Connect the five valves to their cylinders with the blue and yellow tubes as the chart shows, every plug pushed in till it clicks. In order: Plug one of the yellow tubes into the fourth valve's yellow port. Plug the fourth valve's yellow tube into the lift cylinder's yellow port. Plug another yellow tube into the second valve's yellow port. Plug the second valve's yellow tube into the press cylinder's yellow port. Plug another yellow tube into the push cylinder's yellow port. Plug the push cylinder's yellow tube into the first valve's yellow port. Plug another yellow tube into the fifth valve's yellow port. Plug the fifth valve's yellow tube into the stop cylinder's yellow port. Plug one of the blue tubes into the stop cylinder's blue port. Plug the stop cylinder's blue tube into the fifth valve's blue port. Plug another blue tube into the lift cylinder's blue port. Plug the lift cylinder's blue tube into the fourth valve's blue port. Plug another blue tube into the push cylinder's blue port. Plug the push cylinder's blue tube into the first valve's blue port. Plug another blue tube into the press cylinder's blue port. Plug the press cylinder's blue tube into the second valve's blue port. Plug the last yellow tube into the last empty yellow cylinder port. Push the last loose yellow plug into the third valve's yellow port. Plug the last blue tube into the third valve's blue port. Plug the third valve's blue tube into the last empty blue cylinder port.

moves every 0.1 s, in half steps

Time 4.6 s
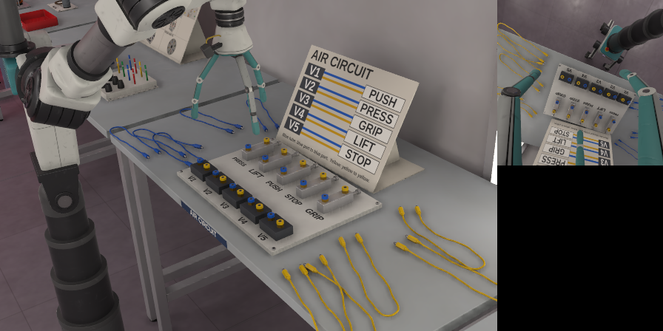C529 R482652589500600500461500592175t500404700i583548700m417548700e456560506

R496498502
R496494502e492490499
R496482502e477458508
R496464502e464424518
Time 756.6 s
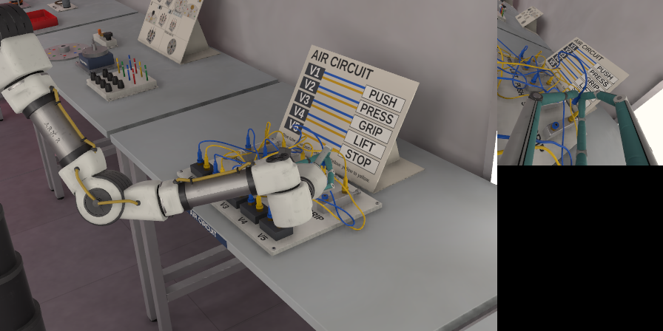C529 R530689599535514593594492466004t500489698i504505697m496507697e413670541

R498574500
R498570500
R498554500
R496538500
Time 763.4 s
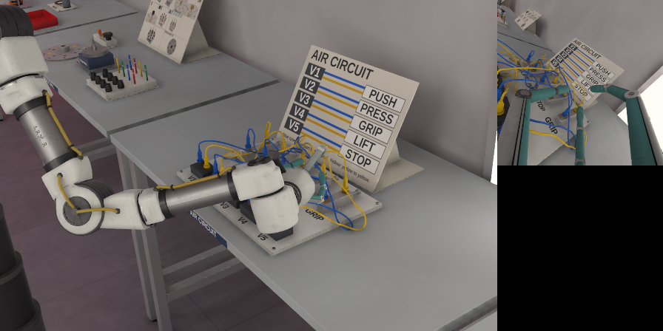C529 R522683587535519592593498464056t500465699i529517699m471517700e404670532

R430428512475500509500t500483500i515509500m485509500
R438440513479500508500t500484500i514508500m486508500
R447452510481498508500
R459462510485498506500
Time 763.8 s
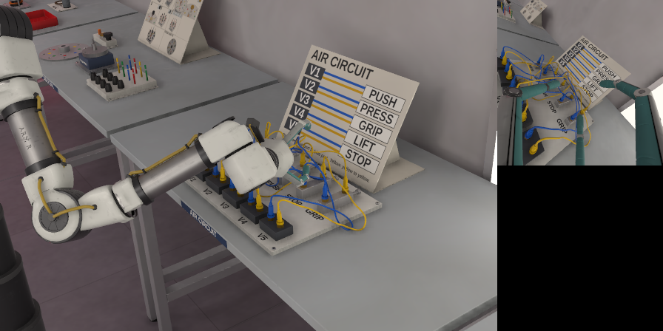C529 R512674588534533588593498465096t500445699i547527700m453527700e396669524

R469470507489498505500
R479480506
hold
hold
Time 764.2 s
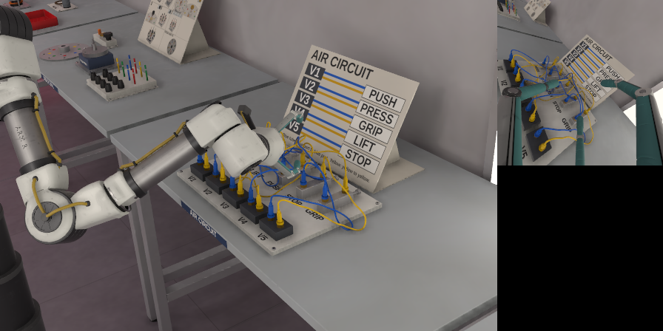C529 R508670589533538586594498465098t500444699i548528700m452528700e394667521

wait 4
R500498502
hold
hold
hold
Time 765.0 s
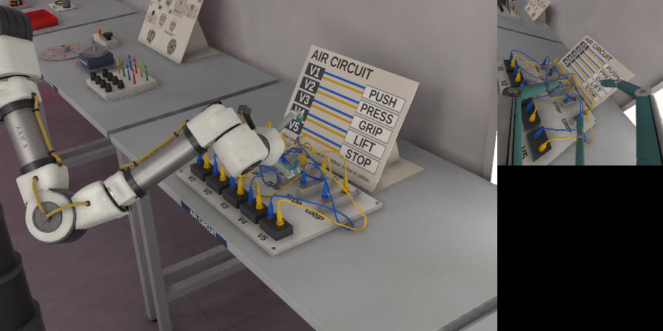C529 R508670589533538587594498465098t500444699i548528700m452528700e394667521

hold
hold
hold
hold
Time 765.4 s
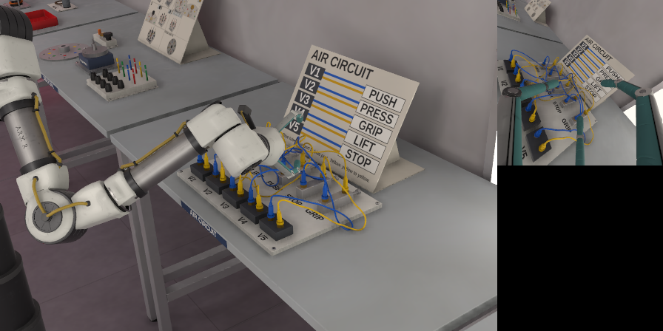C529 R508670589533538587594498465098t500444699i548528700m452528700e394667521

hold
hold
hold
hold
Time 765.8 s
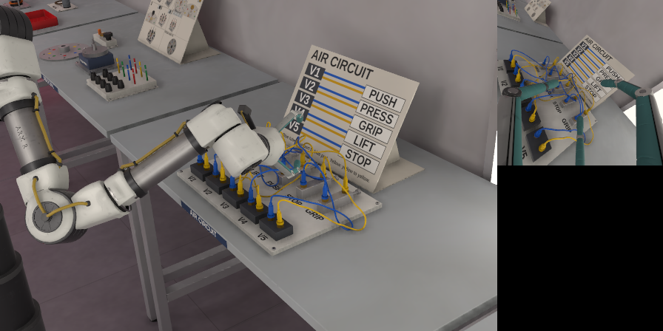C529 R508670589533538587594498465098t500444699i548528700m452528700e394667521

done
